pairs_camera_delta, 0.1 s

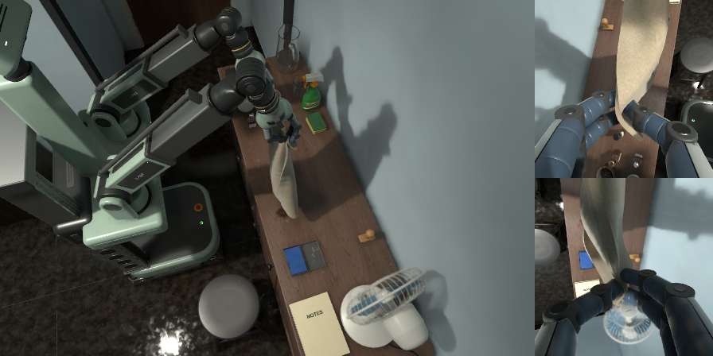R 56 -110 921, 37 42 83, 85 -50 -13, 0, tips 0 -8 143, 12 4 145, -12 4 146. L -6 -260 1085, 41 68 61, -88 48 5, 0, tips 0 6 146, 12 -5 147, -12 -6 147. Camera 2134, 0 -45 -89

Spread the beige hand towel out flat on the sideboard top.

R: position x=-8 y=+11 z=+13 rotation rx=+1.9 ry=+0.9 rz=+3.7 thumb thumb_x=+0 thumb_y=+33 thumb_z=-24 index index_x=+0 index_y=-27 index_z=-17 middle middle_x=+0 middle_y=-30 middle_z=-20 | L: position x=-9 y=-16 z=-21 rotation rx=+10.9 ry=-2.8 rz=+2.5 thumb thumb_x=+0 thumb_y=-39 thumb_z=-30 index index_x=+0 index_y=+32 index_z=-20 middle middle_x=+0 middle_y=+31 middle_z=-20
